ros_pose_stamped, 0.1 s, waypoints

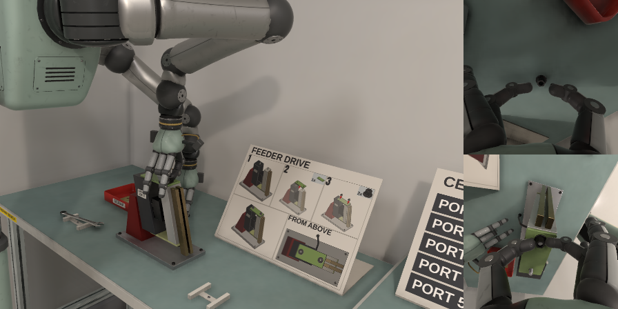R 348 -94 206, 0 0 -100, -92 -38 0, 14, tips 0 -17 129, 23 78 145, 0 15 131, -23 78 145. L 533 53 24, -2 -1 -100, 82 58 -2, 24, tips 0 22 129, 23 -102 129, 0 -20 131, -23 -102 129. Base. Camera -307 -938 598, 70 66 -28, 70 -71 6
right_pose: {position: {x: 0.3485, y: -0.0939, z: 0.2063}, orientation: {x: 0.832, y: -0.555, z: -0.001, w: 0.002}}
right_gripper: {position: 0.0144}
right_thumb: {thumb_x: 0.0000, thumb_y: -0.0173, thumb_z: 0.1290}
right_index: {index_x: 0.0230, index_y: 0.0782, index_z: 0.1451}
right_middle: {middle_x: 0.0000, middle_y: 0.0148, middle_z: 0.1305}
right_ring: {ring_x: -0.0230, ring_y: 0.0780, ring_z: 0.1451}
left_pose: {position: {x: 0.5335, y: 0.0532, z: 0.0236}, orientation: {x: -0.460, y: -0.888, z: 0.011, w: 0.005}}
left_gripper: {position: 0.0242}
left_thumb: {thumb_x: 0.0000, thumb_y: 0.0217, thumb_z: 0.1292}
left_index: {index_x: 0.0230, index_y: -0.1024, index_z: 0.1292}
left_middle: {middle_x: 0.0000, middle_y: -0.0202, middle_z: 0.1305}
left_ring: {ring_x: -0.0230, ring_y: -0.1023, ring_z: 0.1294}
base: {forward: 0.0000, left: 0.0000, turn_left: 0.000}

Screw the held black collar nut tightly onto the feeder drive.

right_pose: {position: {x: 0.3487, y: -0.0931, z: 0.2055}, orientation: {x: 0.672, y: -0.740, z: 0.000, w: 0.000}}
right_gripper: {position: 0.0005}
right_thumb: {thumb_x: 0.0000, thumb_y: -0.0089, thumb_z: 0.1238}
right_index: {index_x: 0.0230, index_y: 0.0787, index_z: 0.1443}
right_middle: {middle_x: 0.0000, middle_y: 0.0010, middle_z: 0.1231}
right_ring: {ring_x: -0.0230, ring_y: 0.0781, ring_z: 0.1452}
left_pose: {position: {x: 0.5333, y: 0.0534, z: 0.0236}, orientation: {x: -0.461, y: -0.887, z: 0.010, w: 0.003}}
left_gripper: {position: 0.0241}
left_thumb: {thumb_x: 0.0000, thumb_y: 0.0214, thumb_z: 0.1288}
left_index: {index_x: 0.0230, index_y: -0.1024, index_z: 0.1295}
left_middle: {middle_x: 0.0000, middle_y: -0.0198, middle_z: 0.1306}
base: {forward: 0.0002, left: -0.0001, turn_left: 0.000}
